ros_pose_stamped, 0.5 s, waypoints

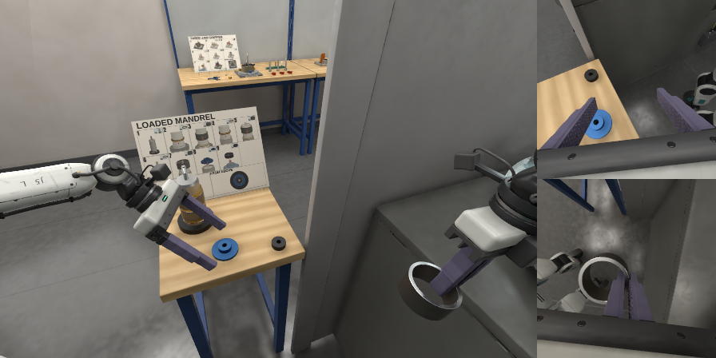R 481 -130 204, -1 12 -99, 67 -74 -10, 7. L 437 307 133, 24 -65 -72, -91 -41 6, 108. Base. Camera 150 37 588, 73 34 -59, 42 -91 0
right_pose: {position: {x: 0.4805, y: -0.1297, z: 0.2043}, orientation: {x: -0.932, y: -0.357, z: -0.015, w: 0.057}}
right_gripper: {position: 0.0075}
left_pose: {position: {x: 0.4374, y: 0.3074, z: 0.1328}, orientation: {x: 0.783, y: -0.497, z: 0.298, w: 0.225}}
left_gripper: {position: 0.1079}
base: {forward: 0.0000, left: 0.0000, turn_left: 0.000}

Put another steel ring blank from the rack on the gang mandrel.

right_pose: {position: {x: 0.4712, y: -0.0022, z: 0.1599}, orientation: {x: -0.979, y: -0.181, z: 0.039, w: 0.090}}
right_gripper: {position: 0.0000}
left_pose: {position: {x: 0.4453, y: 0.1670, z: 0.1584}, orientation: {x: 0.744, y: -0.552, z: 0.276, w: 0.255}}
base: {forward: -0.0001, left: 0.0000, turn_left: 0.000}
